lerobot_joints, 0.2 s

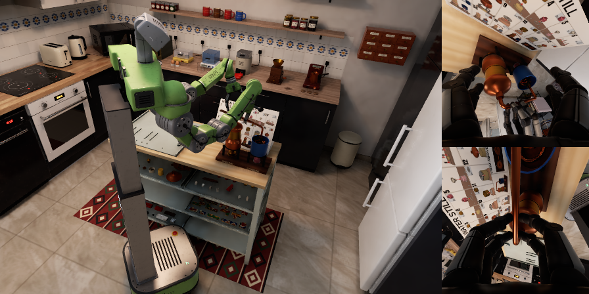R joints -22 36 33 58 139 148 -70, 589 89 312, 8 36 -93, -73 -61 -30, 6, tips 18 -10 146, 18 12 146, -18 11 147, -18 -11 146. L joints 13 18 78 20 152 136 -75, 619 218 328, 21 -34 -92, 91 -28 32, 119, tips 19 67 146, 18 -68 147, -18 -68 147, -18 67 147. Torso joints 811. Base. Camera -207 -1132 1109, 39 72 -58, 90 -44 6
{"right_j1.pos": -22.4, "right_j2.pos": 35.6, "right_j3.pos": 32.7, "right_j4.pos": 57.7, "right_j5.pos": 139.1, "right_j6.pos": 147.6, "right_j7.pos": -70.1, "right_grip.pos": 5, "right_thumb_x.pos": 18.3, "right_thumb_y.pos": -10.2, "right_thumb_z.pos": 146.3, "right_index_x.pos": 18.4, "right_index_y.pos": 11.8, "right_index_z.pos": 145.7, "right_middle_x.pos": -18.4, "right_middle_y.pos": 10.7, "right_middle_z.pos": 146.9, "right_ring_x.pos": -18.4, "right_ring_y.pos": -11.2, "right_ring_z.pos": 146.0, "left_j1.pos": 13.2, "left_j2.pos": 18.0, "left_j3.pos": 77.9, "left_j4.pos": 20.4, "left_j5.pos": 152.4, "left_j6.pos": 136.4, "left_j7.pos": -75.4, "left_grip.pos": 94, "left_thumb_x.pos": 18.9, "left_thumb_y.pos": 67.1, "left_thumb_z.pos": 146.4, "left_index_x.pos": 18.4, "left_index_y.pos": -67.7, "left_index_z.pos": 146.5, "left_middle_x.pos": -18.4, "left_middle_y.pos": -67.7, "left_middle_z.pos": 146.8, "left_ring_x.pos": -18.4, "left_ring_y.pos": 67.2, "left_ring_z.pos": 146.8, "t1.pos": 811.1, "forward.pos": 0.0, "left.pos": 0.0, "turn_left.pos": 0.0}

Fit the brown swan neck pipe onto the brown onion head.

{"right_j1.pos": -22.5, "right_j2.pos": 35.5, "right_j3.pos": 32.2, "right_j4.pos": 58.0, "right_j5.pos": 139.6, "right_j6.pos": 146.8, "right_j7.pos": -69.5, "right_grip.pos": 0, "right_thumb_x.pos": 18.3, "right_thumb_y.pos": 6.7, "right_thumb_z.pos": 137.9, "right_index_x.pos": 18.4, "right_index_y.pos": -11.0, "right_index_z.pos": 133.8, "right_middle_x.pos": -18.4, "right_middle_y.pos": -15.1, "right_middle_z.pos": 133.5, "right_ring_x.pos": -18.4, "right_ring_y.pos": 11.9, "right_ring_z.pos": 134.9, "left_j1.pos": 13.2, "left_j2.pos": 18.0, "left_j3.pos": 77.9, "left_j4.pos": 20.4, "left_j5.pos": 152.4, "left_j6.pos": 136.4, "left_j7.pos": -75.4, "left_grip.pos": 94, "left_thumb_x.pos": 18.9, "left_thumb_y.pos": 67.0, "left_thumb_z.pos": 146.5, "left_index_x.pos": 18.4, "left_index_y.pos": -67.0, "left_index_z.pos": 146.6, "left_middle_x.pos": -18.4, "left_middle_y.pos": -66.9, "left_middle_z.pos": 146.8, "left_ring_x.pos": -18.4, "left_ring_y.pos": 67.2, "left_ring_z.pos": 146.8, "t1.pos": 811.1, "forward.pos": 0.0, "left.pos": 0.1, "turn_left.pos": 0.0}
